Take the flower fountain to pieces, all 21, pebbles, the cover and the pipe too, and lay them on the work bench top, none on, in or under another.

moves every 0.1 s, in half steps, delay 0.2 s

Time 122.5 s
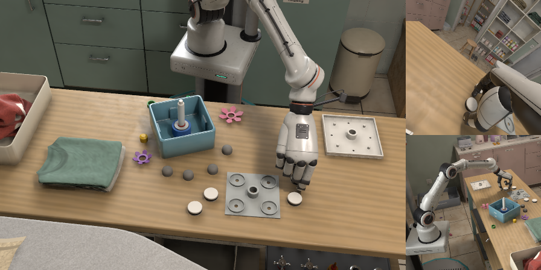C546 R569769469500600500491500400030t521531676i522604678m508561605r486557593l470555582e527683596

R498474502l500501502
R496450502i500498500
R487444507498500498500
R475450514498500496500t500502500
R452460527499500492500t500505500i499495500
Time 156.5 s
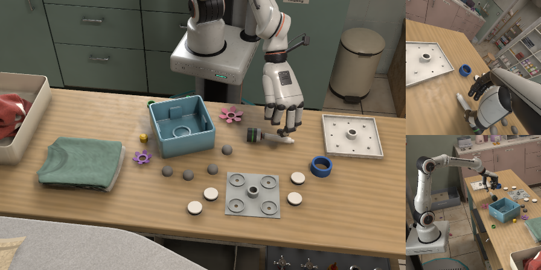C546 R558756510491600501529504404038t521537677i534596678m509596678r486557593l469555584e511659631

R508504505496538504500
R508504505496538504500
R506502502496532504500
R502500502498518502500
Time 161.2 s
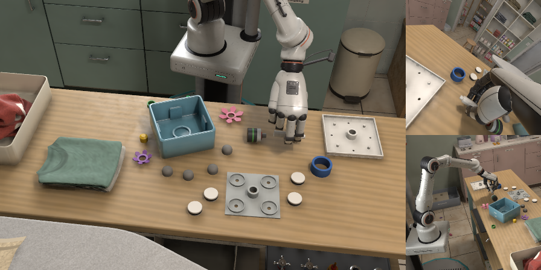C546 R566761504502600500490500401016t522548677i533585678m509585678r486561579l469559572e518662624

R484528445
R488534465
R495532486
R498526496t500508498i500496499m500496499
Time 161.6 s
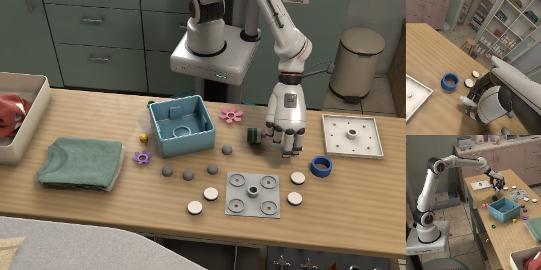C546 R563763491501600501490501401015t522548677i533585678m509585678r486561579l469559572e520668614

R498514500t500503500i500499500m500499500
Rt500499500i500501500m500501500
Rt500499500i500502500
Rt500498500i500502500m500502500
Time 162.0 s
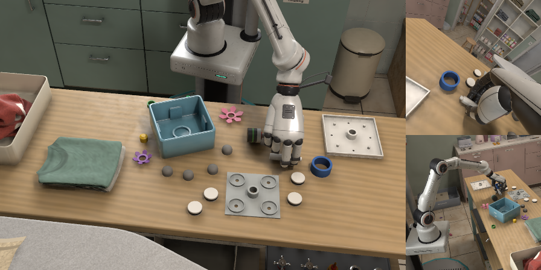C546 R563769488502600501490501401016t522548677i534585678m509585678r486561579l469559572e521670611

Rt500498500i500503500m500502500
Rt500493500i500505500m500506500r500499502l500499502
Rt500491499i500506500m500507499l500500504
Rt500492499i500504500r500497508l500499505
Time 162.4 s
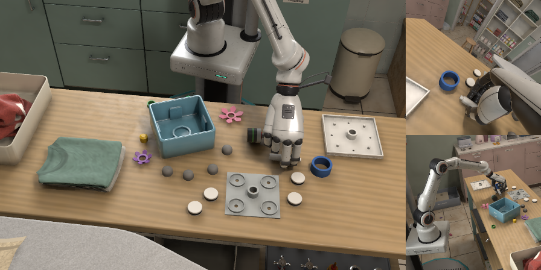C546 R562769488502600500490500401020t522546677i534588678m509587678r486561579l469559572e521669611

Rt500497500m500502500r500498505l501497508
Rt500501500r500496506
Rr500497505l501499503
Rr500498504l501500503
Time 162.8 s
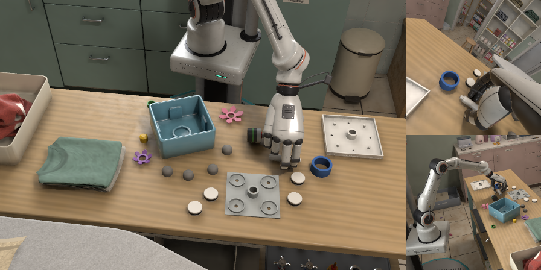C546 R562769488502600500490500401035t521537676i534593678m509594678r486558586l469557578e521669611

Rr500500503
Rr500501502
R500492502r500501502
R500470502r500501502
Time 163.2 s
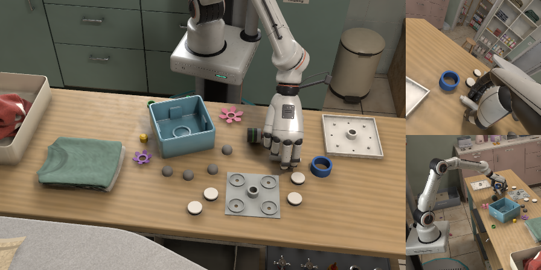C546 R562769488502600500490500401033t522539676i534593678m509594678r486555591l469556583e521669611

R498446504500498500500
R491440509500488500500r500501501
R487452513500476500500t500502500i500497500m500497500
R483466517500466500500t500504500i500495500m500495500
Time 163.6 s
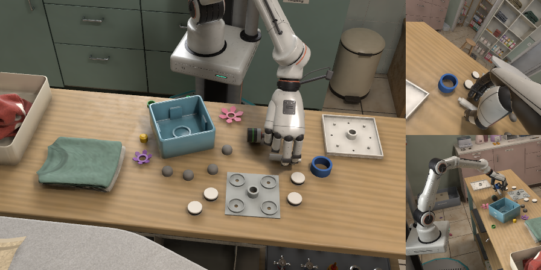C546 R562763488502600500490500400033t522539676i534593678m509594678r486556593l470556584e520668613

R481478519500462500500t500504500i500495500m500494500
R478488521502462500500t500504500i500495500m500494500
R478492521502462500500t500504500i500495500m500494500
R480496521502462500500t499504500i500495500m500494500
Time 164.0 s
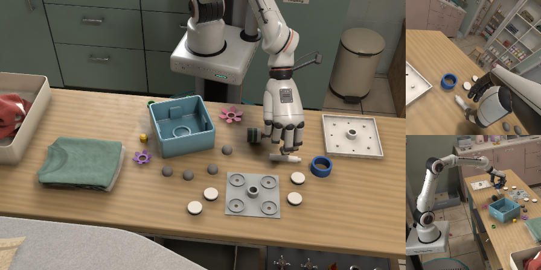C546 R559756491501600500513500401026t522542676i534589678m509589678r486557594l470556584e515665618

R480496521500462500500t499504500i500495500m500494500
R478496521502462498500t500504500i500495500m500494500
R478498521502460498500t500504500i500495500m500494500
R479496519502460498500t500504500i500494500m500494500
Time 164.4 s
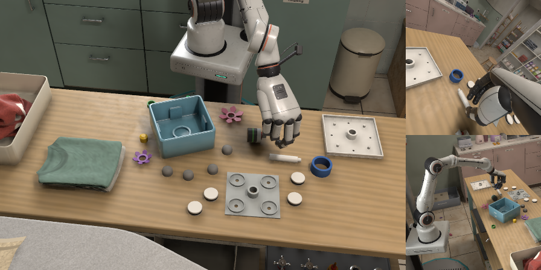C546 R555755495499600500541501409014t521547676i534583678m509581678r486557594l470556584e511663620

R480496521502462500500t500504500i500494500
R480496521502462500500t500504500
R480498521502462500500t500504500
R478498521504462500500t500505500i500499500
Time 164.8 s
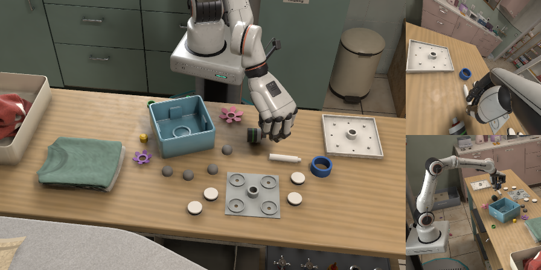C546 R551754499498600500566501425002t521552677i534576678m509574678r486557594l470556584e508663619

R478498521504462500500t500505500i500499500
R480498521504462500500t500501500m500499500
R480496521502462500500t500504499i499497499m500497499r500500498l501500499
R480498521504462500500t500507497i499496498m500496497r500500496l501500496
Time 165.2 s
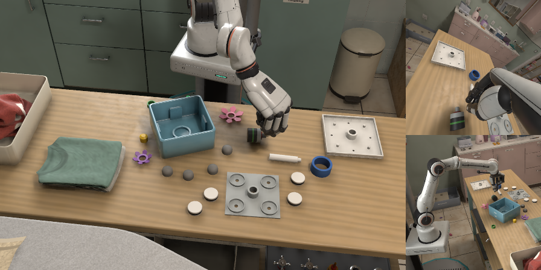C546 R547754503497600500585502447000t522557677i534574678m509574678r486557594l470556584e506664616

R478496521504462500500t501509497i499495498m500496497r500500496
R478498521504460500500t500502499i500499499m500499499r500500496l501501496
R480498521504464500500i500499500r500500496l500501497
R487498513504478500500r500501496l500501497
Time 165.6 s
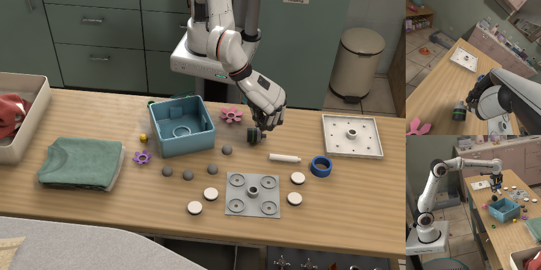C546 R543753507497600499596503473000t521559676i533572678m509572677r486557590l470556581e504666612

hold
Rr499502499
hold
hold
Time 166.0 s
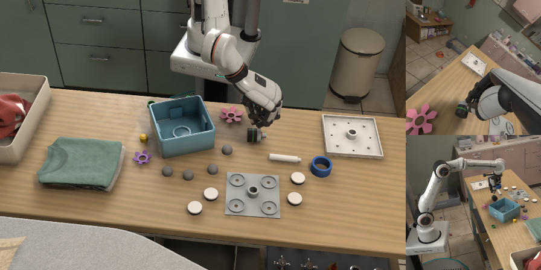C546 R540753509497600500600503491000t521558676i534572678m509572677r486557586l470557577e504668609

Rl500500501
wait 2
R500512502500494500500
R500524502500490500500
R498528502500492500500
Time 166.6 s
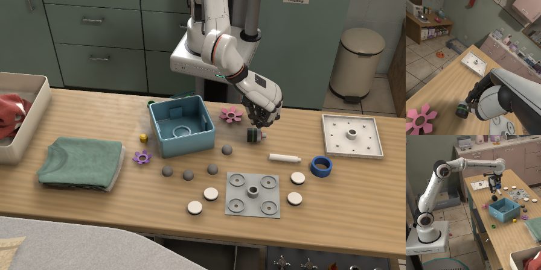C546 R540753509497600501599503490000t521558676i534572678m509572677r485558586l469557578e504669609

R498520502498496500500
R498520502
R500520502
R500522502t501507498i499497499m500497499
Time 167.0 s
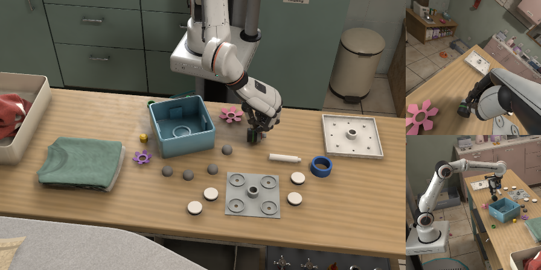C546 R540758509497600500600503496000t521558676i534572678m509572677r485559586l469557578e504670606

R500524502t502517494i498492496m499492496l501500500
R498526502t503527489i496487494m499488493r500501498l501500498
Rm499489494r500501497
Rt502517493i498494497m499495496r500500499l501500500
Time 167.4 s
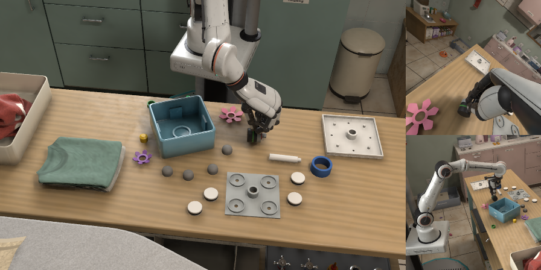C546 R540759509496600499600504496000t522559676i534571678m509571677r485559586l469557578e504670606

R502524502t500501498i500505500m499506500r500500503l501498504
Rt500490501i501512501m499513502r500496506l501497505
R502524502t500488502m500513503r500496506l501498505
Rt500487503i502514503m500508502r500498504l501499503
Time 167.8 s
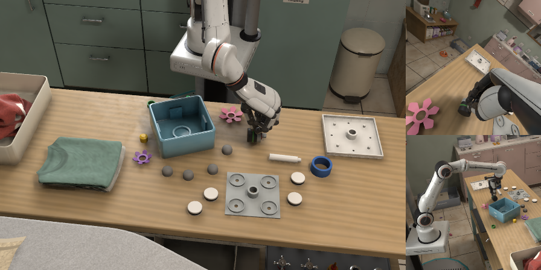C546 R540759509496600500600504496000t522560675i533572677m509572676r486559585l470557578e504670606

Rt500487503i501513503m500506502l501500502
Rt500487504i501513503r500501502l500501502
Rt500489503i501510503m501504502r500501502
Rr500501502
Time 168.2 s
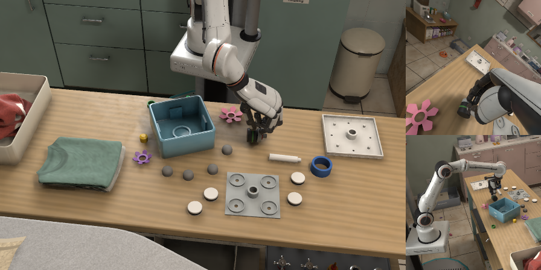C546 R541759509497600499600503496007t522553675i533580677m508582677r486555592l470555583e504670606

Rt499489504i500496500r500501501
Rt499488504i499494499
R496522504i499494499
R494516504t498486503i500497499
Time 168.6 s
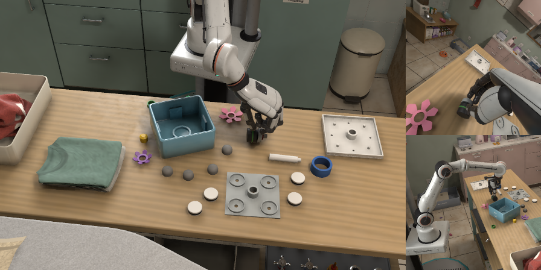C546 R541759509496600499600504496012t522553675i534589680m509583677r486557594l470556584e504670606

R494512502t498486503
R494506502t498486503
R494498502m500499500
R496490502m500498499
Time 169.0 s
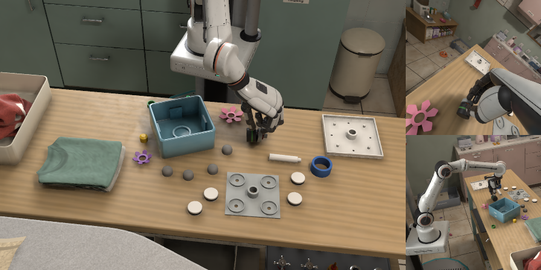C546 R541758509496600500600504496013t522550677i534583678m509585679r486557594l470556584e504670606

R498472502t500505499
R498456504t501510498
R498462504500500500500t501510498
Rt501506498
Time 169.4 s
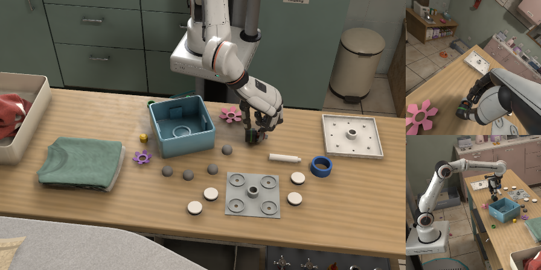C546 R541756509496600500600504496022t520540679i534583678m509584678r486557594l470556584e504670607

R500496502
hold
hold
Rt500498501i500504501m500499499
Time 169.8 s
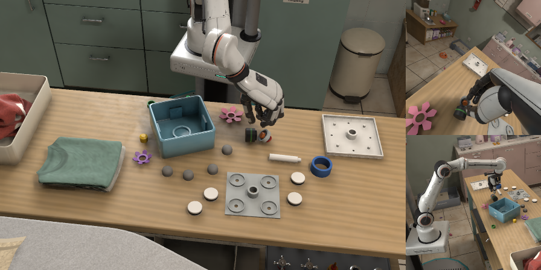C546 R541751509496600500600504496012t522550676i534583678m509584678r486557594l470556584e504669607

Rt499484503i499520504m498490491
R498498502t499464504i498539504m498476465
Rt500446499i490554498m499477442
Rt501455497i490543495m501492444
Rt501469495i492526494m502501468
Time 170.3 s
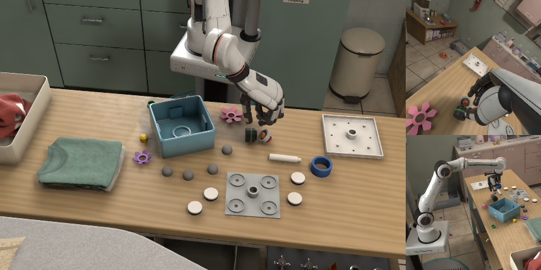C546 R541751509496600500600504496032t521534680i533604682m507570664r486557594l470556584e504669607

Ri496509497
Rm500501495
hold
Rt500501500i499492502
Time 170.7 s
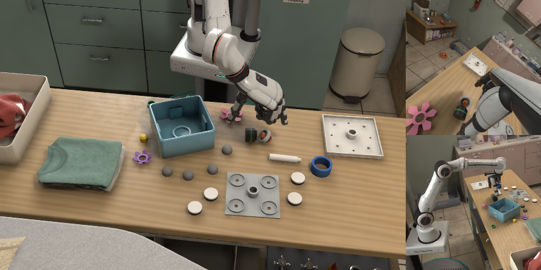C546 R540751509496600500600504496097t522486676i523648677m509561609r486557594l470556584e504670607

R502498504496510504500t500507502i500487502
R506500506489524509500t500512501i500483501
R509498511485532513500t500515501i500488500
R511500509485532513500i500489500
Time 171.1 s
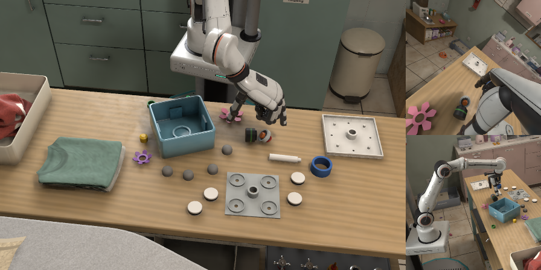C546 R541751509495600500600505493093t522487676i521640678m508562605r486557594l470556584e504669608

R510500507485532513500t500510500i500488500
R508500507485530515500t500511500i500488500
R509498509483530515500t500511500i500489500
R511500509483532513500t500510500i500488500
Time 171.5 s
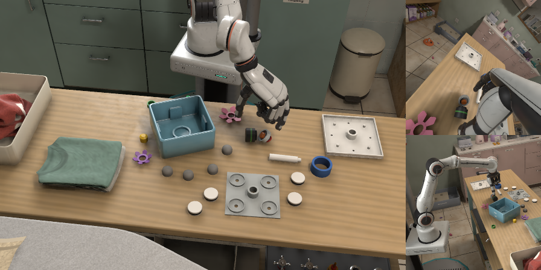C546 R542752510484599493594513469069t522502677i522623678m508562605r486557594l470556584e506663620

R510500507483532513500t500510500i500495500
R510500507483530513500t500510500i500495500
R512500507485530513500t500510500i500497500
R512500505485532515500t500500499i500496500
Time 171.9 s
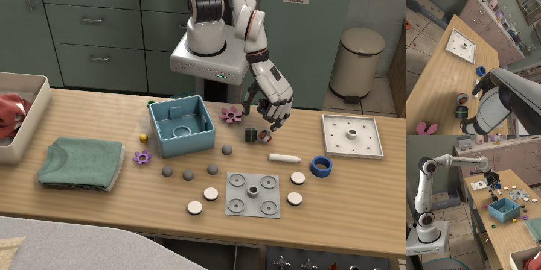C546 R544752511472595488582517446049t522516677i522609678m508562605r486557594l470556584e508659629

R512500505485532515500t500508499i501487498m500500497r500501497l501500498
R512500505483530515500t499502500i499499500m501500500r500501500l501500500
R512500505483530515500t500508499i500495499m501500500r500500499l501500500
R512502503485530515500t500500501i499506501m500500502r500500502l500500501
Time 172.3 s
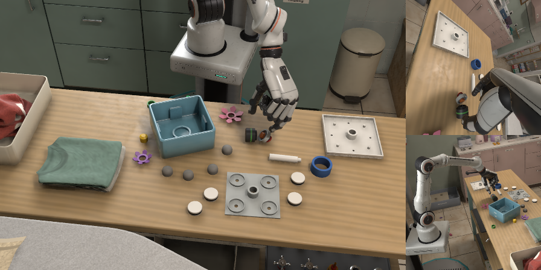C546 R545753511460591487565518426039t522523676i522604678m508562605r486557593l470556584e510658634

R510502503485530515500
R510502503485532515500t500498501r500500501
R510502503485532515500
R510502501485532515500
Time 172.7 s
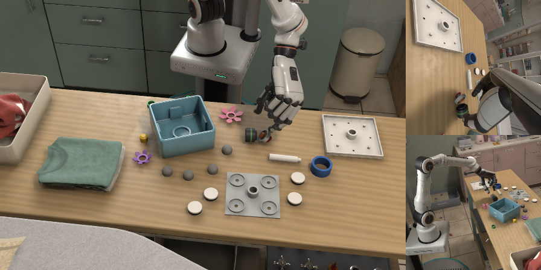C546 R547753512448585488545515412035t522527677i522605678m509562605r486557594l470556584e514659633

R510502501485532515500
R510502503487530515500
R510502501487532517500
R508502501487532517500
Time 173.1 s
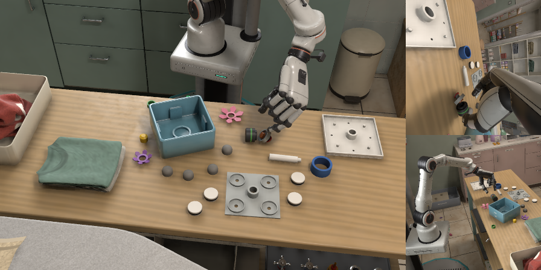C546 R549754512439579493521508403036t522527677i521606678m509562605r486557594l470556584e521662628

R506502500491520511500
R502500502496508506500
hold
hold
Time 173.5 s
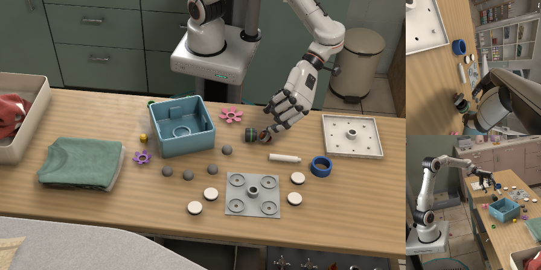C546 R551754513431572500500501400036t522527677i521606678m509562605r486557594l470556584e530667621

hold
hold
hold
R499518490501504514500
R498540478502506528500
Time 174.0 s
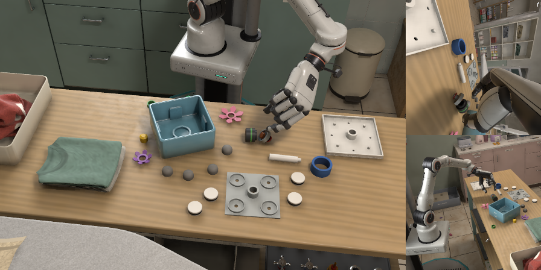C546 R551754513430571500499500400036t522527677i521606678m509562605r486557594l470556584e530667621

R501556480502506530500
R501554490500504524500t500505500i500496500
R500544498499502514500t500507500i500494500
R498532500t500507500i500494500
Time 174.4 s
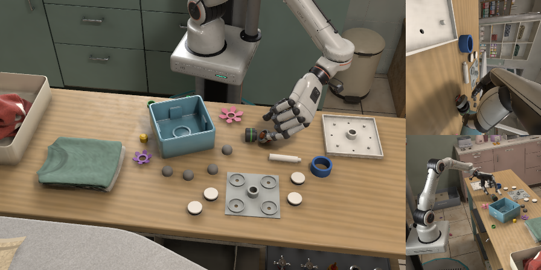C546 R550761510420560504496501400036t522527677i521606678m509562605r486557594l470556584e538675613

R498516502t500506500i500494500
Rt500505500i500494500
R500500502t500505500i500494500
Rt500501499i500498499
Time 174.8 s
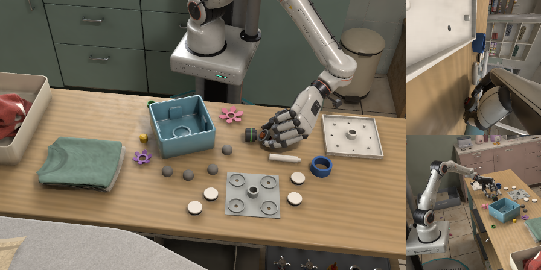C546 R550768509417555505494500400025t522534677i522600678m509562605r486557594l470556584e542680609

Rt500506498i500494498m500500499r500500499l500500499
Rt501510497i501489497m500500495r500500496l501500496
Rt501513497i501487497
Rm500500495r500500496l501501496
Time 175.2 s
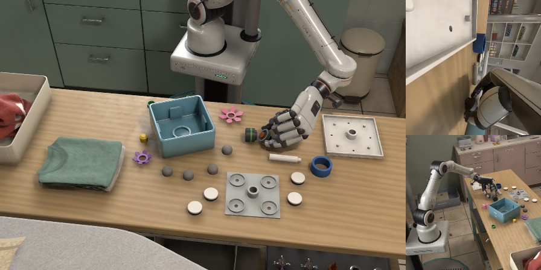C546 R550768509417555505495500400022t521536677i522598678m509562605r486557594l470556584e542680609

Rm500500496r500500496l501501496
Rm500500496r500500496
Rm500500496r500501496l500501497
R498496504m500500496r499501496l500501497
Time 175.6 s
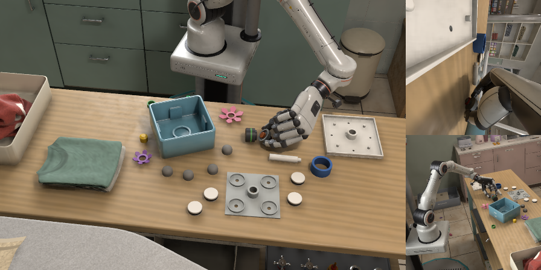C546 R550769509417555505495500400021t521538676i521597678m509562599r486557588l470557579e542680609

R496492506500500498500m500500496r499501496l500501497
R494484504499500484500m500500496r499501496l500501497
R492478501498500470500
R490474503497500462500m500501497r500502498l500501498
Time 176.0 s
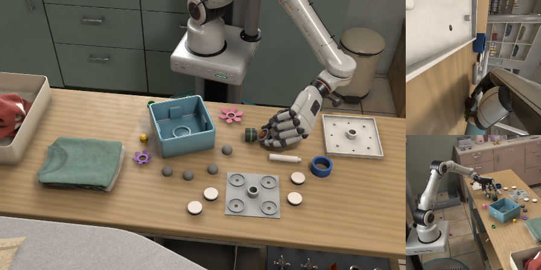C546 R550768509417556505495500400021t521538676i521597678m509562594r486558583l470558575e541679609

R490476503497500462500
R490476503499500462500
R490478503499500464500m500501499r499502499
R494484502498500478500
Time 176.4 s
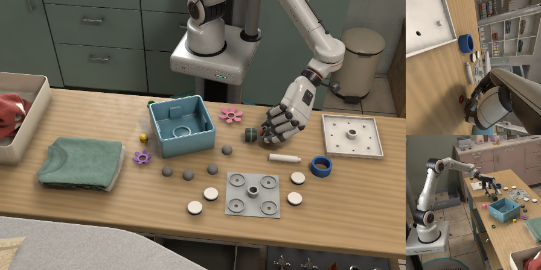C546 R549765510433574503495500400021t521538676i521597678m509563590r486560580l469559573e532671616

R498492502499500490500
hold
hold
hold
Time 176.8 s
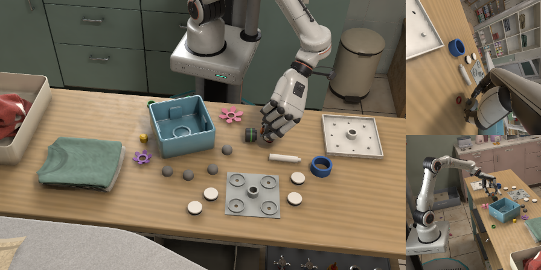C546 R549762510447584503495500400022t521538676i521597678m509564589r485561580l469559572e526666620

hold
R498472502
R498446502
R502432502500496496500
R508436503503492490500
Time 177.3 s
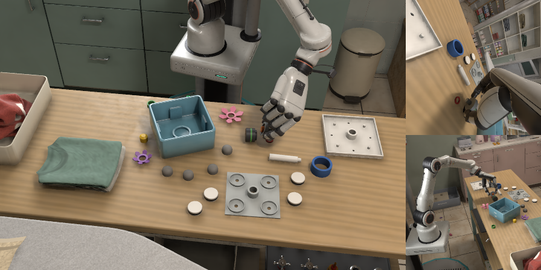C546 R549759509447585503495500400022t521538676i521597678m509564589r485561580l469559572e525666621

R516452503505484484500
R522468504506478478500
R524486506506476476500
R524502504506478474500
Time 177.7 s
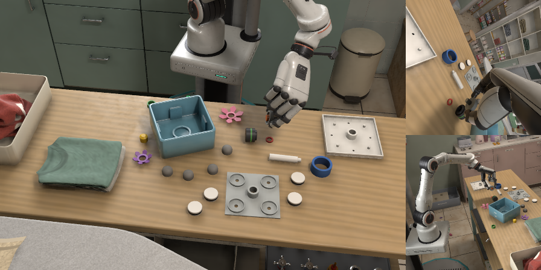C546 R552748510454589500504503400022t521538676i521597678m509564589r485561580l469559572e521662626

R524520504508478474500
R524532504508476472500
R526540504506474472500
R526540504506474470500
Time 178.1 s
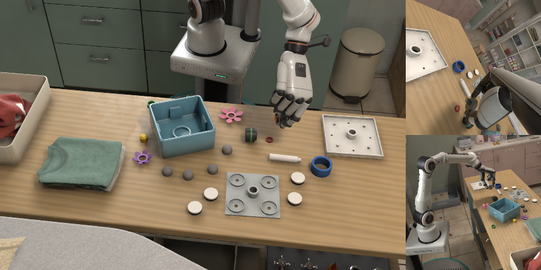C546 R558750510470595499522506403022t521538676i521597678m509564589r485561580l469559572e516660630

R524538504506476470500
R522536504506476472500
R522538504506478472500
R520538501506478472500
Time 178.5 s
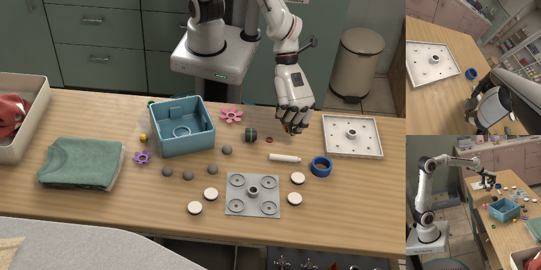C546 R565759511489599500542505409022t521538676i521597678m509564589r485561580l469559572e514660629

R510528499510486471500
R498514496514494469500
R490504495518500467500
R488504495521502465500
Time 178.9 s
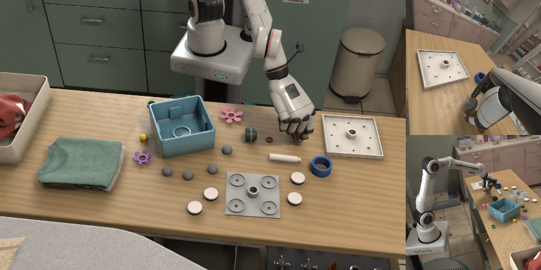C546 R570765511507600506554501416022t521538676i521597678m509564589r485561580l469559572e513662624

R488506495521502465500
R488508495521500465500
R490508497521500465500
R490506497523500466500
